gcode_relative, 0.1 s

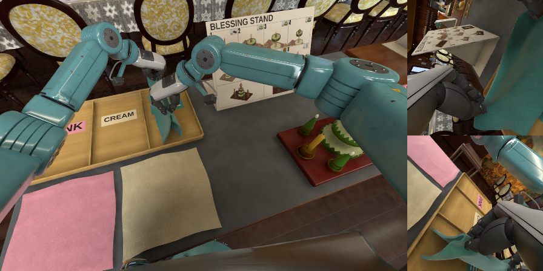R 537 52 118, 17 11 -98, 3 99 12, 0, tips 14 37 125, 21 52 126, 5 51 126. L 706 84 118, 43 8 -90, -20 98 -1, 0, tips 16 -37 125, 23 -51 126, 4 -49 126. Base. Head -8 55. Camera 157 -10 507, 57 -8 -82, -14 -99 0

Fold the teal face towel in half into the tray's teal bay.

T1 G91 G1 X-0.4 Y7.2 Z5.4
T2 G91 G1 X-0.6 Y7.1 Z5.9
